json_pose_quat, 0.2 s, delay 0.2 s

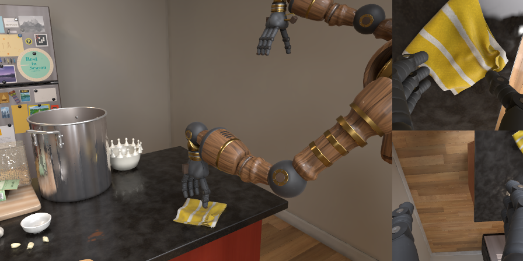R 666 15 1461, 0 0 -100, 0 100 0, 126, tips 0 -75 145, 23 74 147, 0 74 147, -23 74 147. L 574 465 978, -3 1 -100, -99 11 4, 81, tips 0 50 145, 23 -49 147, 0 -49 147, -23 -49 147. Camera -248 1031 1514, 79 -54 -28, -56 -83 0
{"right": {"position": [0.666, 0.015, 1.461], "rotation": [0.000, 0.000, -1.000, 0.000], "gripper": 0.126, "thumb": [0.000, -0.075, 0.145], "index": [0.023, 0.074, 0.147], "middle": [0.000, 0.074, 0.147], "ring": [-0.023, 0.074, 0.147]}, "left": {"position": [0.574, 0.465, 0.978], "rotation": [0.011, 0.666, -0.745, -0.014], "gripper": 0.081, "thumb": [0.000, 0.050, 0.145], "index": [0.023, -0.049, 0.147], "middle": [0.000, -0.049, 0.147], "ring": [-0.023, -0.049, 0.147]}}

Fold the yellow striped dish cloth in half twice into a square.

{"left": {"position": [0.577, 0.463, 0.954], "rotation": [0.062, 0.671, -0.736, -0.066], "gripper": 0.082, "thumb": [0.000, 0.051, 0.145]}}
